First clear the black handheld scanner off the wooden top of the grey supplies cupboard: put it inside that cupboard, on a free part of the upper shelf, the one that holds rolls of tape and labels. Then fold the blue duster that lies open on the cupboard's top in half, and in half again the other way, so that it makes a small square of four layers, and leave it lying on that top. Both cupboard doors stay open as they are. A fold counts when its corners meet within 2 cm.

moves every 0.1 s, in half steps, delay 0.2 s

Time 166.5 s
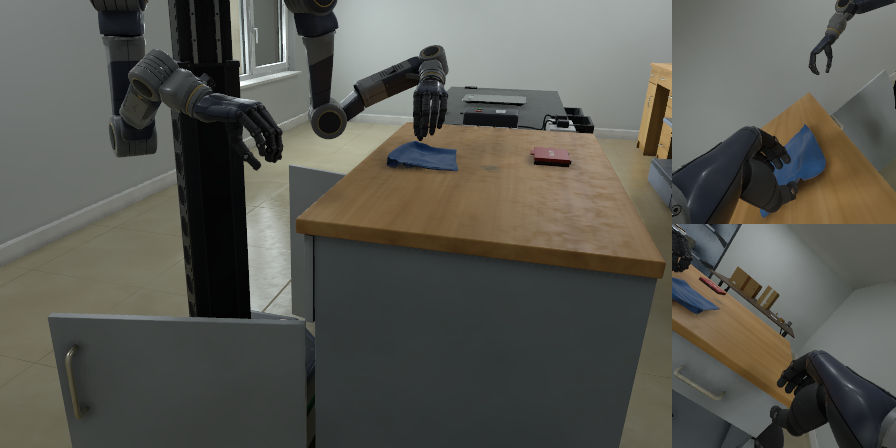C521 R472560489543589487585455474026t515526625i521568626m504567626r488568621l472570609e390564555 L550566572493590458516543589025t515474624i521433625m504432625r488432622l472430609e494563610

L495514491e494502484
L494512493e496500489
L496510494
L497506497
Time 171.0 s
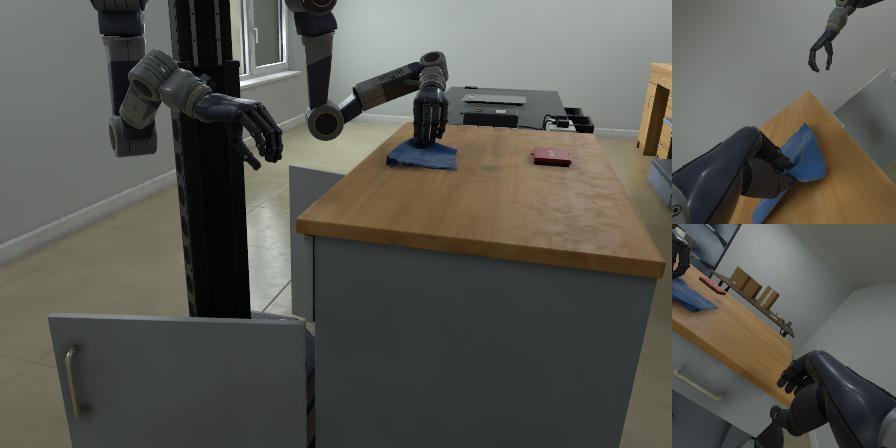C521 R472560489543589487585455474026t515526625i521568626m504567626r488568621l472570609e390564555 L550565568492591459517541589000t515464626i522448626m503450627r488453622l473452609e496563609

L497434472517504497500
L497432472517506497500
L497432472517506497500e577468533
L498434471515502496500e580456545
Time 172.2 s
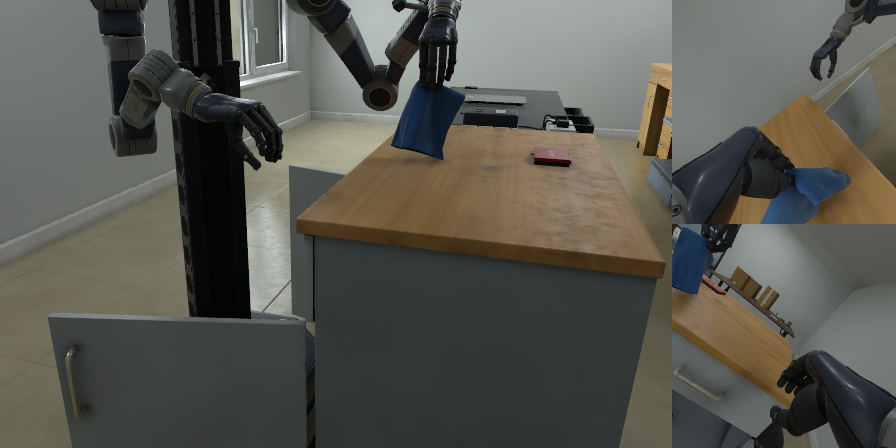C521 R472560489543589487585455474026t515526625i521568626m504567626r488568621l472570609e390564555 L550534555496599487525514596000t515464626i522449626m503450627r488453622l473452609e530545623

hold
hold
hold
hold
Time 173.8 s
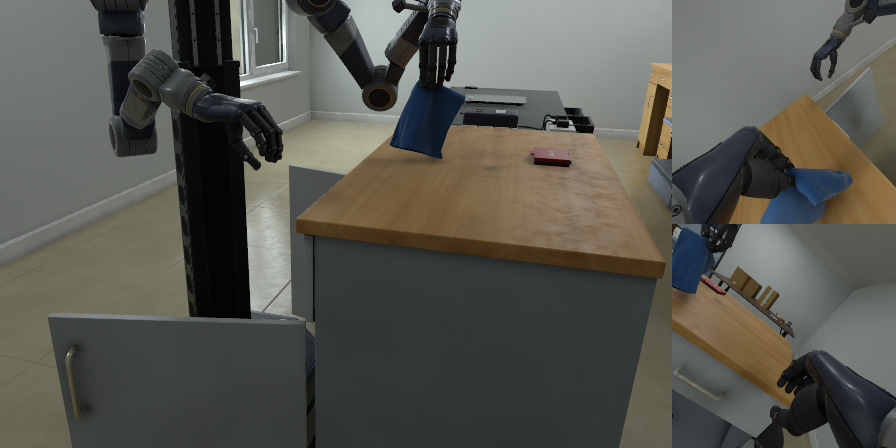C521 R472560489543589487585455474026t515526625i521568626m504567626r488568621l472570609e390564555 L550534555496599486525514596000t515464626i522449626m503450627r488453622l473452609e530546623

hold
hold
hold
hold
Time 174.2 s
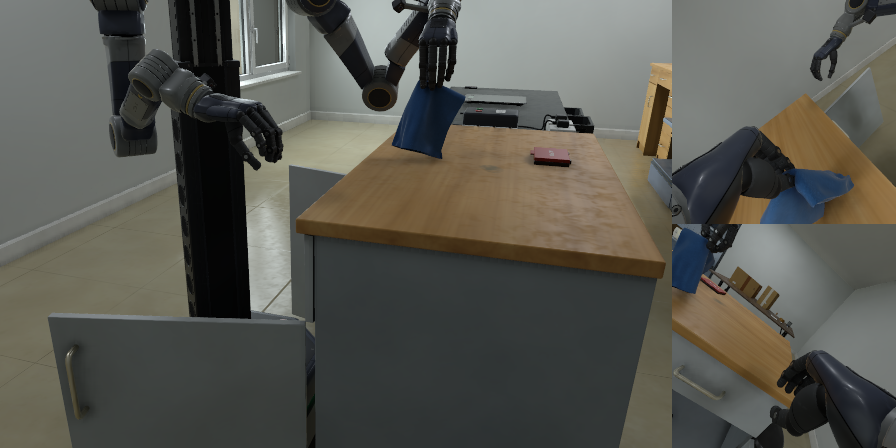C521 R472560489543589487585455474026t515526625i521568626m504567626r488568621l472570609e390564555 L550534555496599486525514596000t515464626i522449626m503450627r488453622l473452609e530546623

hold
hold
hold
hold
hold
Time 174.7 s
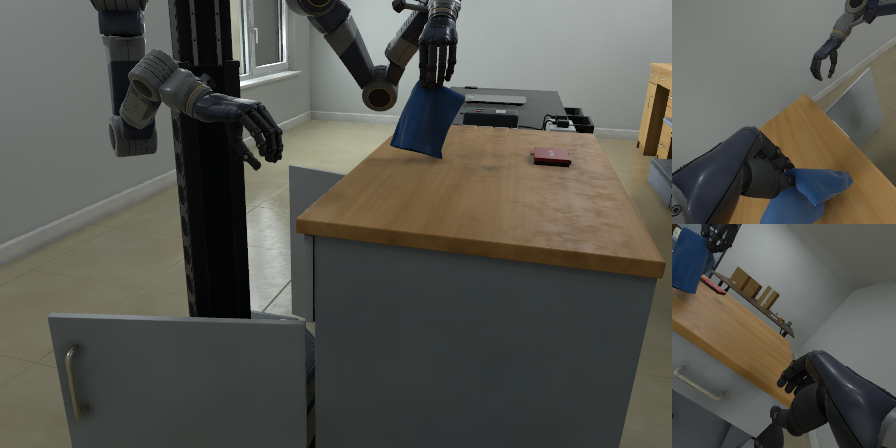C521 R472560489543589487585455474026t515526625i521568626m504567626r488568621l472570609e390564555 L550534555496599486525514596000t515464626i522449626m503450627r488453622l473452609e530546623

hold
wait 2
L494504489503500499500e504494506
L491512472e509490509
L489518457505498498500e511494496
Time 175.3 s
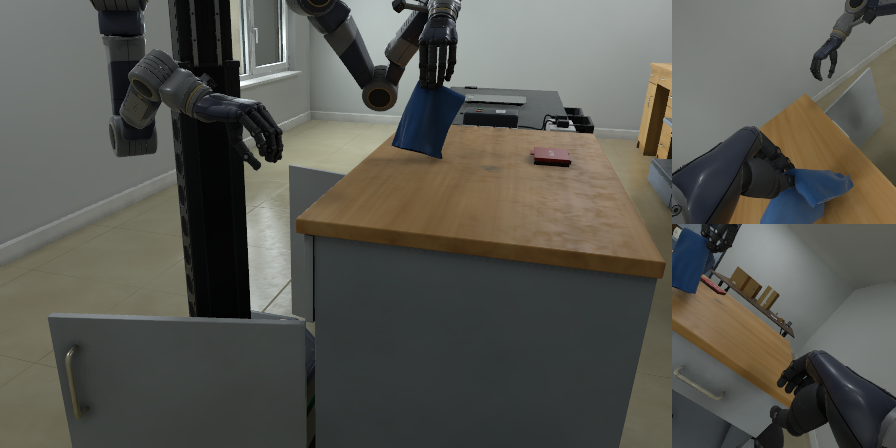C521 R472560489543589487585455474026t515526625i521568626m504567626r488568621l472570609e390564555 L550534555496599486525514596000t515464626i522449626m503450627r488453622l473452609e530545623

L486522448505496498500e511498481
L484524442505498498500
L484528444505498498500
L485532447505498498500
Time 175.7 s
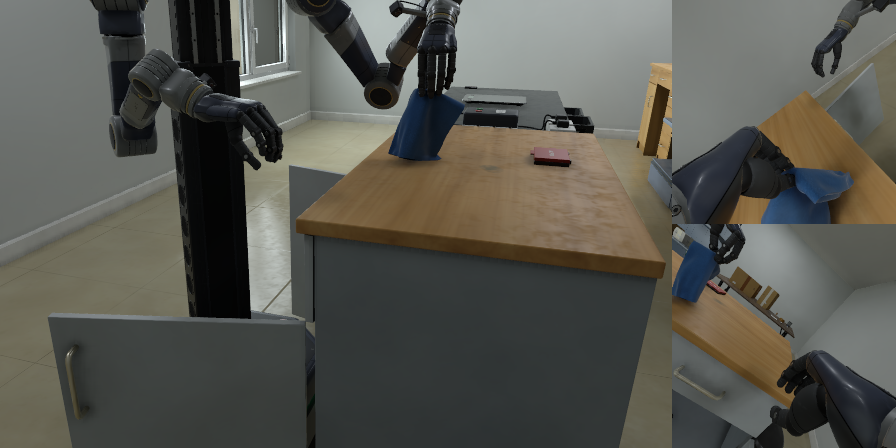C521 R472560489543589487585455474026t515526625i521568626m504567626r488568621l472570609e390564555 L548539545498600491524510597000t515464626i522449626m503450627r488453622l473452609e533544621

L486534450505498498500
L487536450505498498500
L487536450505498498500
L488528459
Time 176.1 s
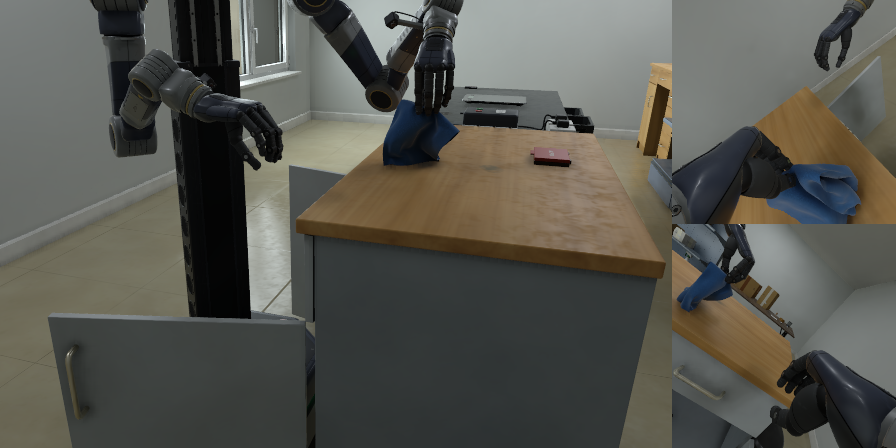C521 R472560489543589487585455474026t515526625i521568626m504567626r488568621l472570609e390564555 L545547533499600495523505597000t515464626i522449626m503450627r488453622l473452609e534545614

L491520472501500498500
L493510486501500498500
L497502497
hold
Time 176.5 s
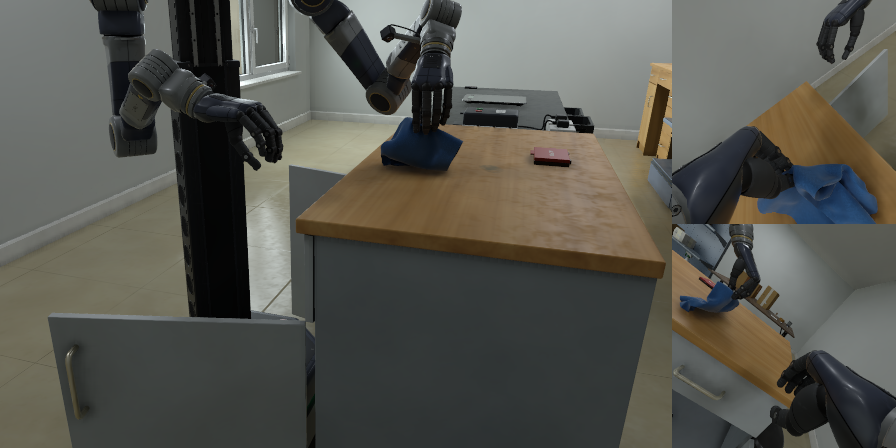C521 R472560488543589487585455474026t515526625i521568626m504567626r488568621l472570609e390564555 L543553525499600498522502597000t515464626i522449626m503450627r488453622l473452609e534546610

hold
L497498501
hold
hold
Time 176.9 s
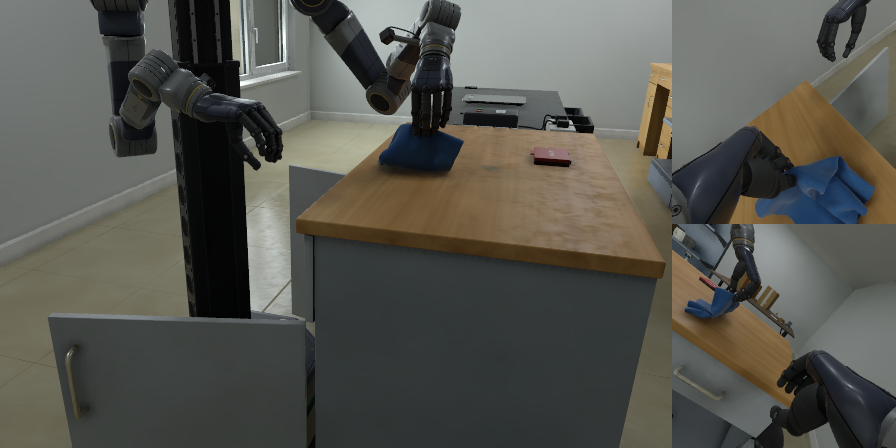C521 R472560489543589487585455474026t515526625i521568626m504567626r488568621l472570609e390564555 L543553525500600498522502597000t515464626i522449626m503450627r488453622l473452609e534546610

L497496501
hold
hold
hold
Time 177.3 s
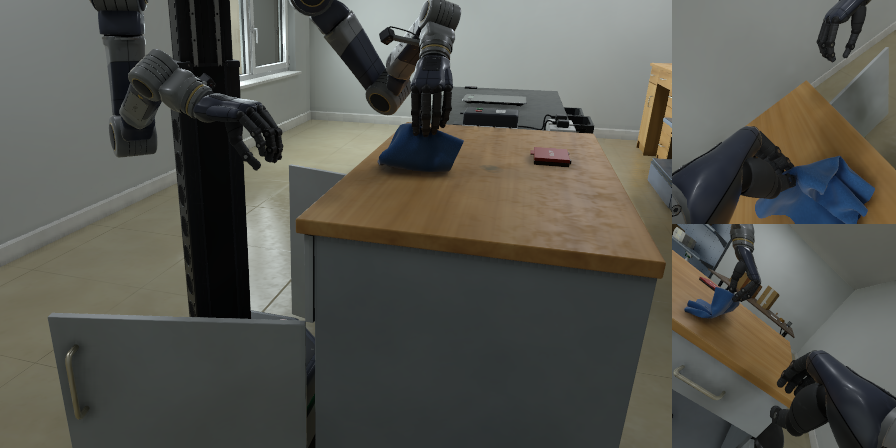C521 R472560489543589487585455474026t515526625i521568626m504567626r488568621l472570609e390564555 L543553525500600498522502597000t515464626i522449626m503450627r488453622l473452609e534546610

hold
L493506490
L493516477503500499500
L490524465507498499500
L489528457507498499500
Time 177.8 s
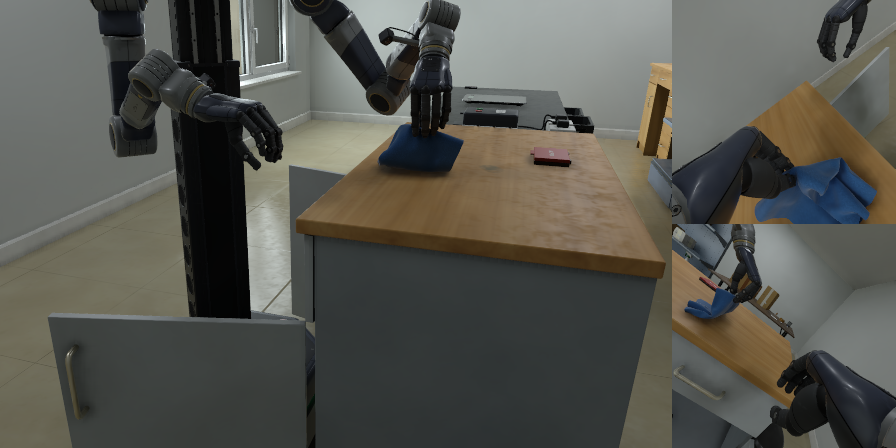C521 R472560489543589487585455474026t515526625i521568626m504567626r488568621l472570609e390564555 L543554522500600499522501597000t515464626i522449626m503450627r488453622l473452609e534546609

L488530455505500498500
L488530455506498496500
L488528455506498496500e513488466
L488528455505498498500e513486466
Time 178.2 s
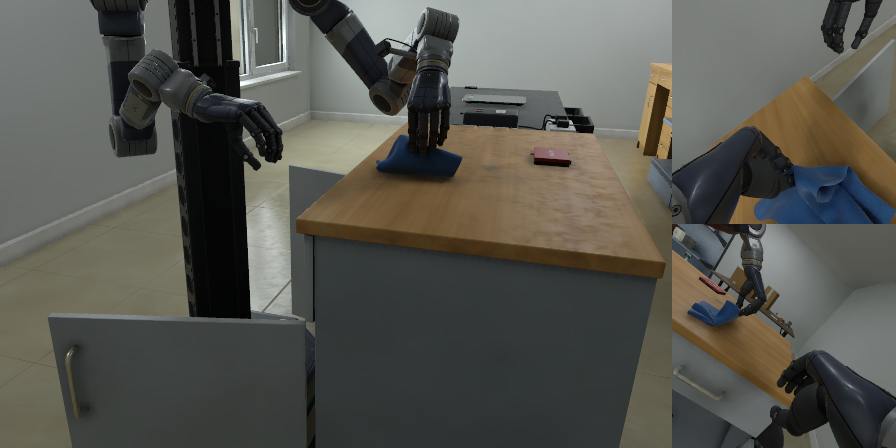C521 R472560488543589487585455474026t515526625i521568626m504567626r488568621l472570609e390564555 L541561512501600505521495598000t515464626i522449626m503450627r488453622l473452609e536545602

L491526463504500500500
L492520470503500499500
L493516473501500498500
L491516476501500498500
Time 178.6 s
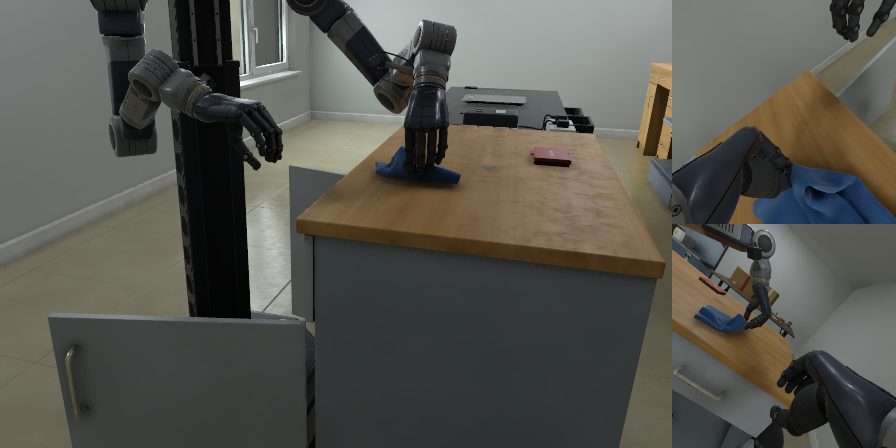C521 R472560488543589487585455474026t515526625i521568626m504567626r488568621l472570609e390564555 L539567504502600509520491597000t515464626i522449626m503450627r488453622l473452609e538542595

L493512481
L495508487
L496504494500500500500
hold
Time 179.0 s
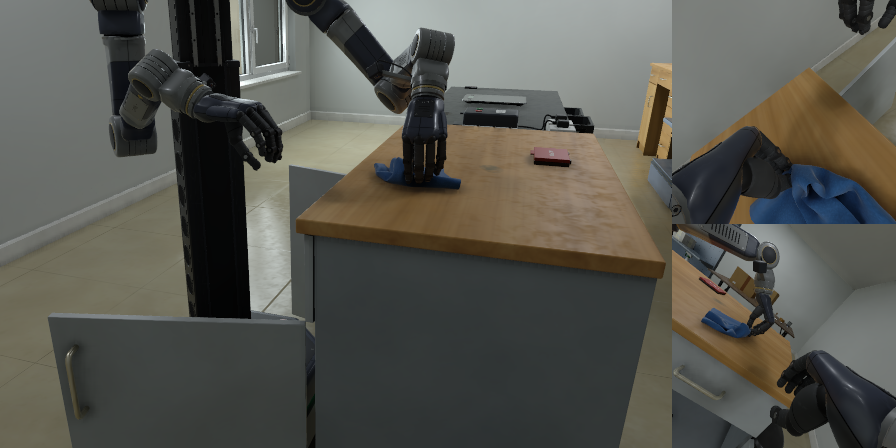C521 R472560488543589487585455474026t515526625i521568626m504567626r488568621l472570609e390564555 L538570499502600510521490597000t515464626i522449626m503450627r488453622l473452609e538542591

L499498502
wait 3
Lt501488496i499504498m501503497r499498500l499498500
L498498499t500497498i499496500m500495499r499493500l499493501
L497498497t500507499i499487501m500485499r499482500l498481501
L495498496t500511499i500484500m500486500r499481500l500480500
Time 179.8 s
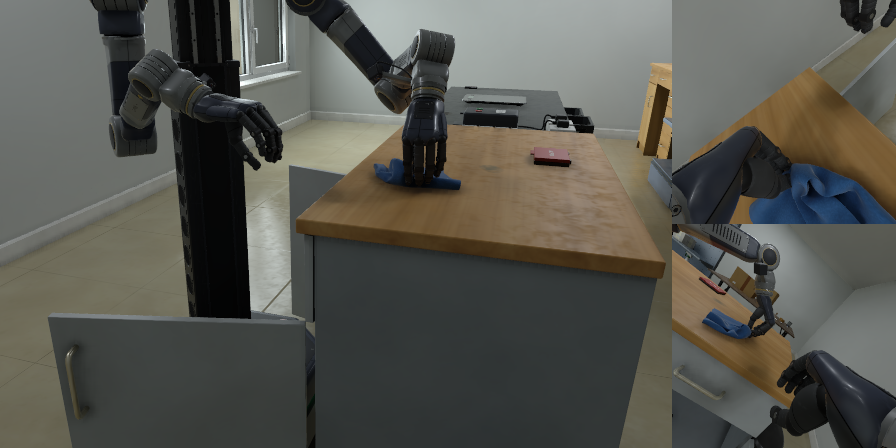C521 R472560488543589487585455474026t515526625i521568626m504567626r488568621l472570609e390564555 L538570499502600510521490597000t515464626i521449626m504450627r487452622l472451609e538542591

L495496496t500512499i500484498m501488499r501486500l501485499
L497496497t500507499i500491498m501493499r501493500
L497496497t500502500i500497500
L497496497m500498500
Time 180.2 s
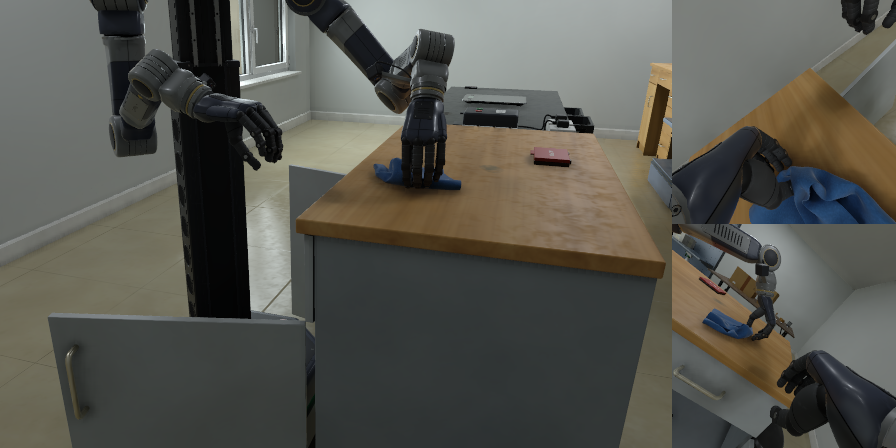C521 R472560488543589487585455474026t515526625i521568626m504567626r488568621l472570609e390564555 L537570498502599510521490597025t515474624i521433625m504434625r487433622l472430609e539541590

L497494497
L497490497
L499476497
L500458500
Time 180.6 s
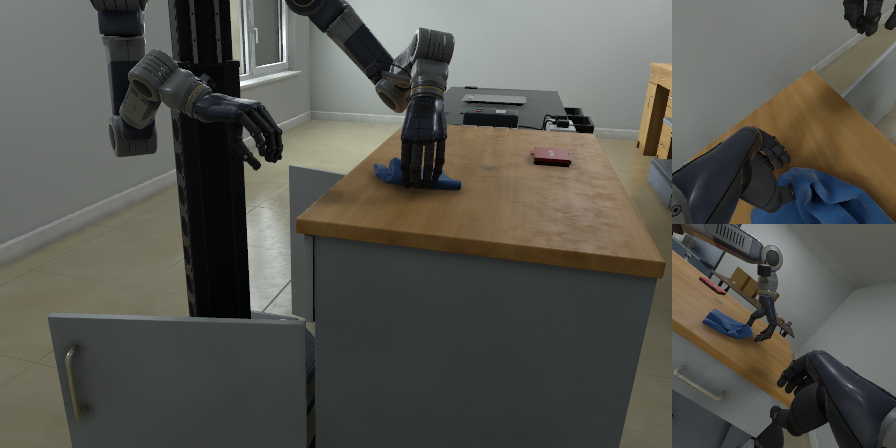C521 R472560488543589487585455474026t515526625i521568626m504567626r488568621l472570609e390564555 L537569497502600510521490597028t515475625i521432626m504432625r487431622l472429609e539541589

L499450502
L498452505500498500500
L492460518497490501500
L482468534496482500500
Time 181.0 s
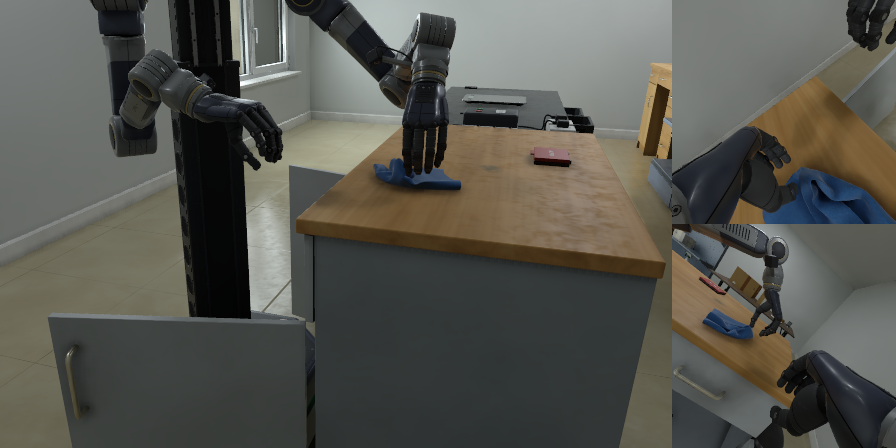C521 R472560488543589487585455474026t515526625i521568626m504567626r488568621l472570609e390564555 L537561496502600510520490597028t515475625i521432626m504432625r487431622l472429609e542537587

L477476545496478500500e491518535
L477482545495478502500e488520536
L485490528496486500500
hold
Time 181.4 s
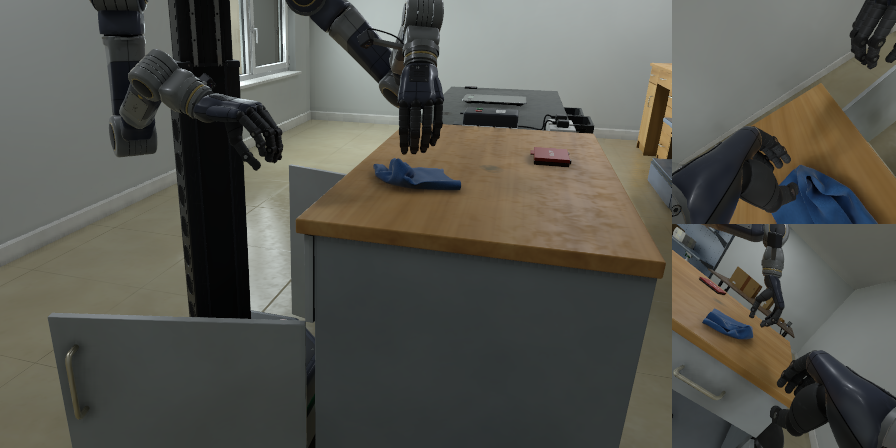C521 R472560489543589487585455474026t515526625i521568626m504567626r488568621l472570609e390564555 L534554504501600506507494600028t515475625i521432626m504432625r487431622l472429609e540541594

L497500501
hold
R501498503t500496500i500503500m500504500r500503500l500503500 L501500503
R517496512500496504500t500488500i500512500m500512500r500512500l500512500 L519502515500498500500
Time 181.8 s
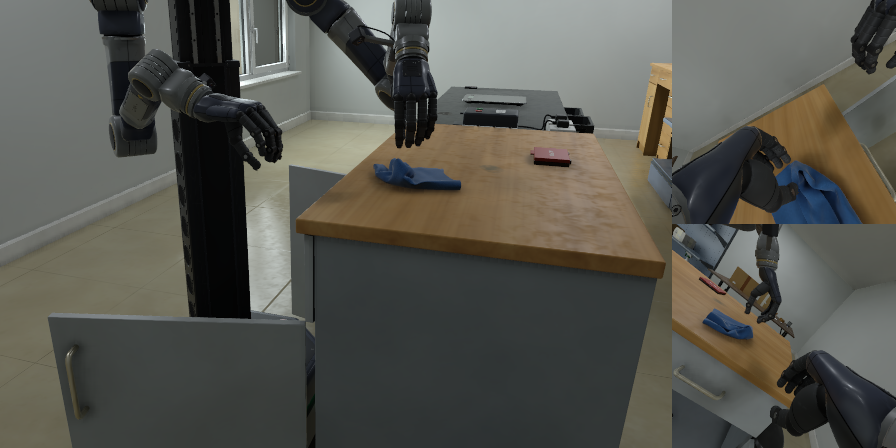C521 R472560488543589487585455474026t515526625i521568626m504567626r488568621l472570609e390564555 L533554506501600505503495600028t515475625i521432626m504432625r487431622l472429609e539542595

R538492522502492510500t500480500i500519500m500516500r500517501l500519500 L542506528497494501500
R561490530503488517500t500475500i500525500m500520500r500523500l500520498 L567510541496492500500
R575488538504486520500t500478500i500521500m500520500r500517500l501516496 L583514553494492499500
R580486541503484521500m500516499r500514499 L589520556494490499500e482512553
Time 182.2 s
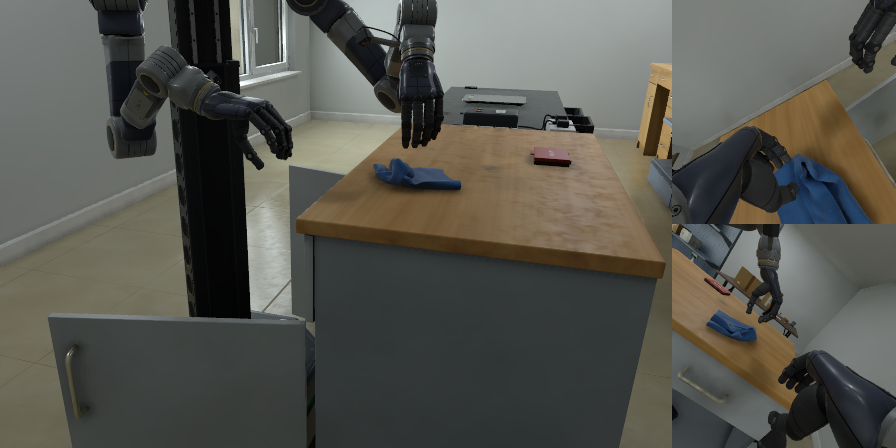C521 R477559492539592490589460477054t515512625i521582626m504580626r488582622l472586610e392564546 L539555510500600504500496600028t515475625i521432626m504432625r488431622l472429609e537544601

R580484541503484521500r500508500l500506498 L584524551494490499500
R580484541505484522500l499503499 L564532533
R579486543506484520500 L538538513
R580486541504484520500 L516526503
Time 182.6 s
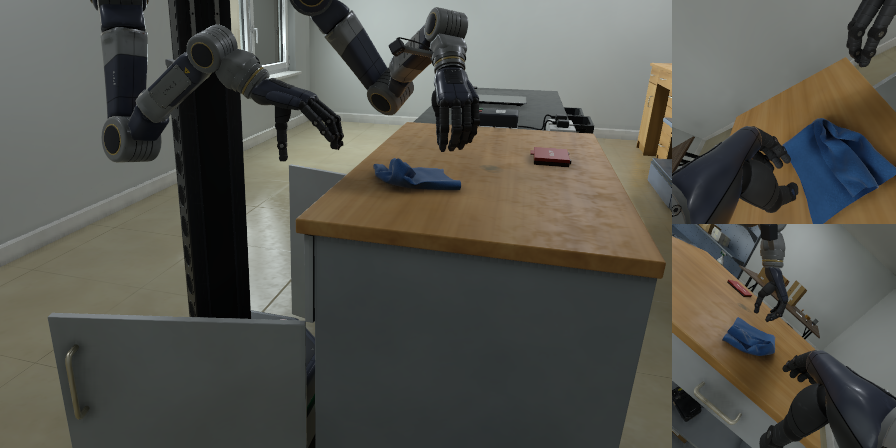C521 R495556501523597497596477487090t515494625i521599626m504599625r487599622l472599605e404558524 L558560521500600499493501600028t515475625i521432626m504432625r488431622l472429609e533546610

R578488540504484520500
R579488543504484520500
R578490542504486520500 L497496503500498500500
R567500532504488515500
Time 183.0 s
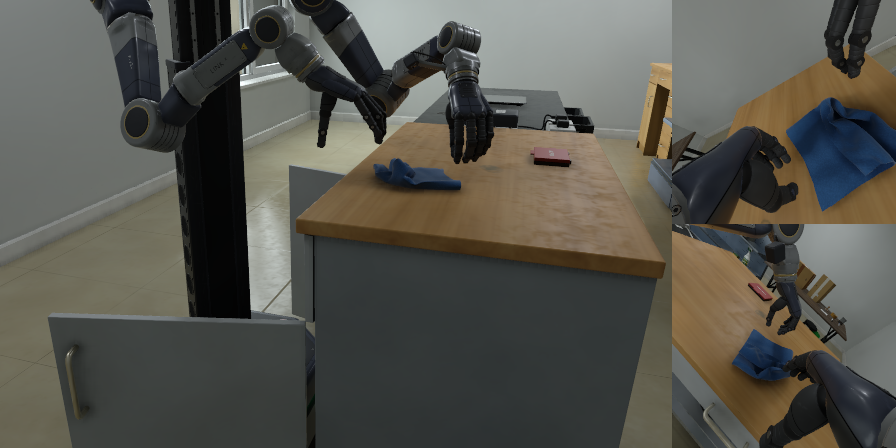C521 R513554510507600502600493499090t515494625i521599626m504599625r487600622l472599605e423546513 L562565522500600499493501600028t515475625i521432626m504432625r488431622l472429609e532547610

R551512523502492510500
R534522513500496504500
R524528506502498501500
R516532503
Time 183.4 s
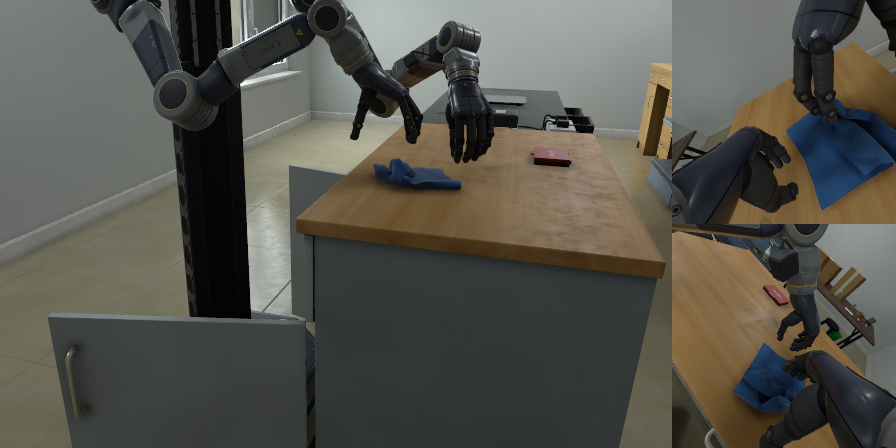C521 R527555516494600504600505507090t515494625i521599626m504599625r487600622l472599605e435538512 L562564522500600499492501600028t515475625i521432626m504432625r488431622l472429609e532547610

R514530502
R511526500
R506518501498500499500
R502510501
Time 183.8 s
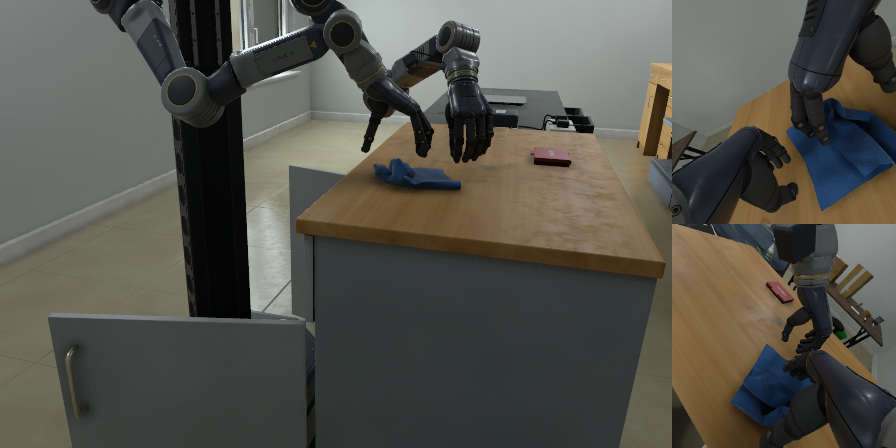C521 R531562517494600505600505507090t515494625i521599626m504599625r487600622l472599605e436538514 L562564522500600499492501600028t515475625i521432626m504432625r488431622l472429609e532547610

hold
hold
hold
hold
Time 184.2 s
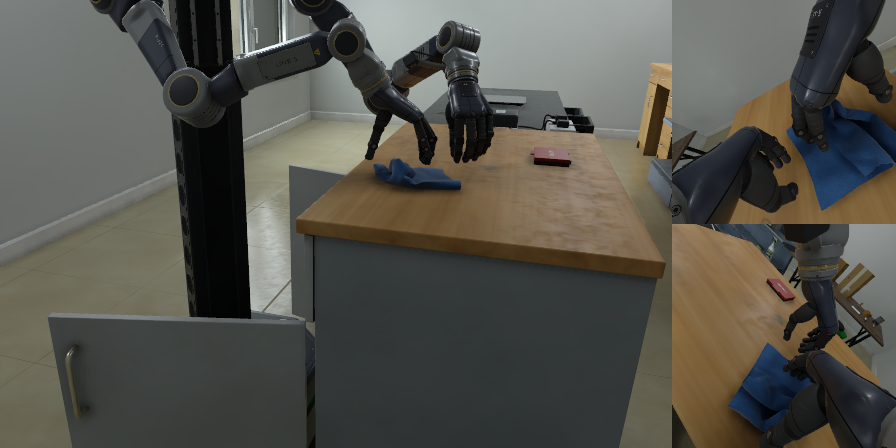C521 R532564517494600505600505507090t515494625i521599626m504599625r487600622l472599605e436538514 L562564522500600499492501600028t515475625i521432626m504432625r488431622l472429609e532547610

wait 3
R497508501 L496500500
R497520501 L494500499
R497524501 L489502500
R496522500 L485504500
R494516499 L480506500
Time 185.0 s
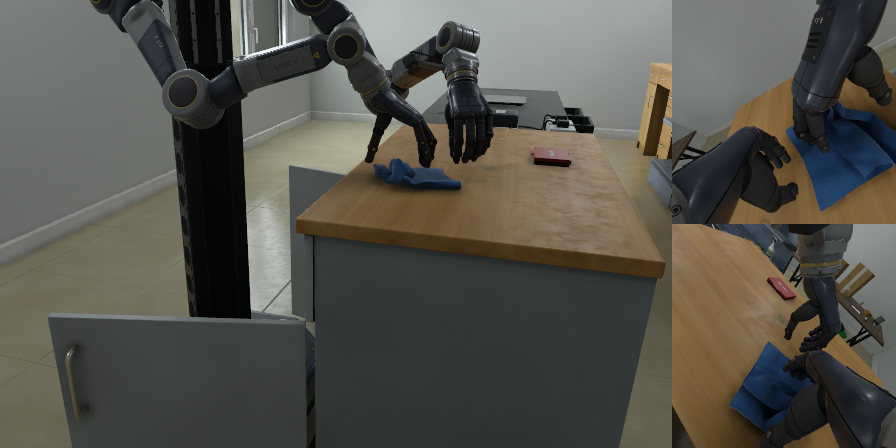C521 R532567517494600505600505507090t515494625i521599626m504599625r487600622l472599605e435539515 L561565522500600499492501600028t515475625i521432626m504432625r488431622l472429609e531548610

R491508500 L476508500
R488502501 L474510499
R485500500 L472512498
R483500499 L474512499
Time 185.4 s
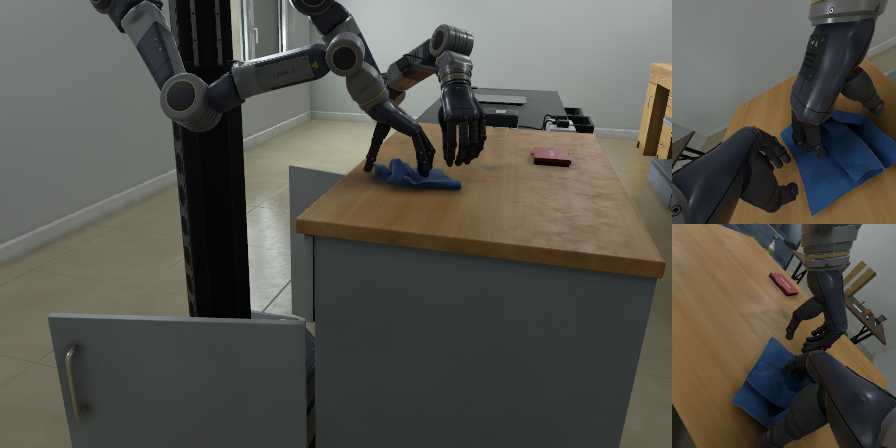C521 R531571517494600505600505507090t515494625i521599626m504599625r487600622l472599605e434541515 L557567521500600499492501600028t515475625i521432626m504432625r488431622l472429609e528550610

R485498500e488502492 L478512499
R485498500 L485512500
R487498499 L491512500
R488500501 L495510502
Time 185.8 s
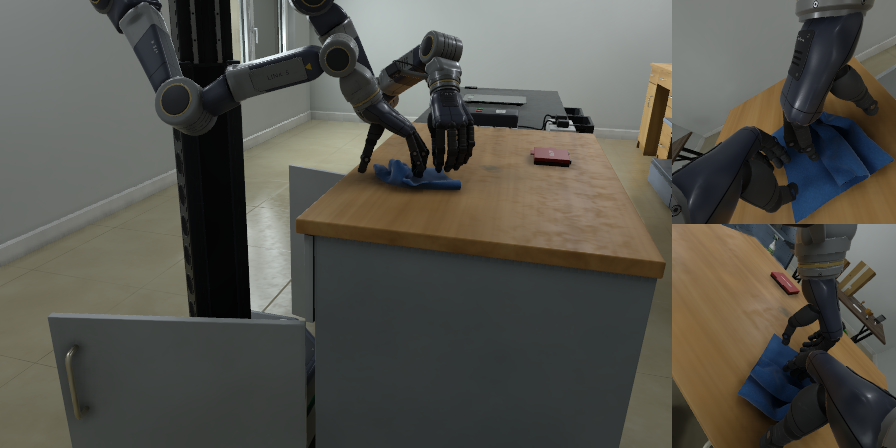C521 R528571516494600505600505507090t515494625i521599626m504599625r487600622l472599605e431542514 L553570521500600499492501600028t515475625i521432626m504432625r488431622l472429609e524552611

R488498501 L497506501
R487498499 L497502501
R487500499
R485498500
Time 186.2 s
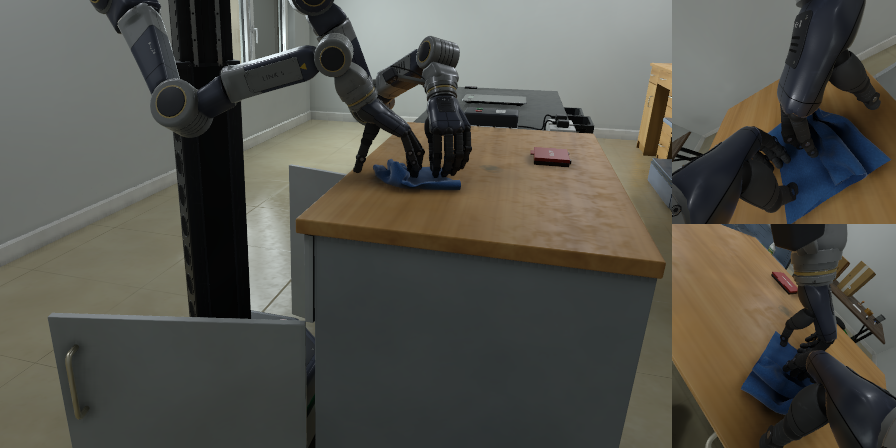C521 R526571516495600505600505507090t515494625i521599626m504599625r487600622l472599605e429543514 L552572521500600499492501600027t515475625i521432626m504432625r488431622l472429609e523553611

R482498501
R482498501
R481498498 Lt501500499i500500499
R481500498
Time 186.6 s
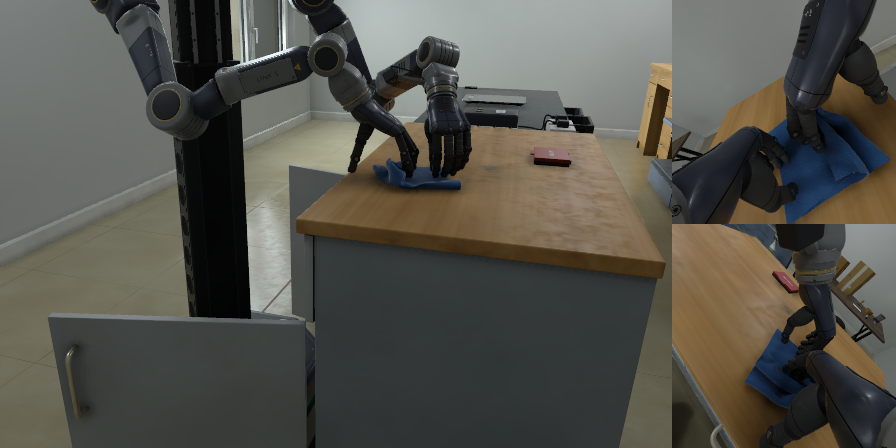C521 R523571516495600505600505507090t515494625i521599626m504599625r487600622l472599605e427545514 L552572521500600499492501600027t515475625i521432626m504432625r488431622l472429609e523553611

R483500499
R488498501
Lt500498500r500505500l500505500
Lt500494499i500502500m500501500
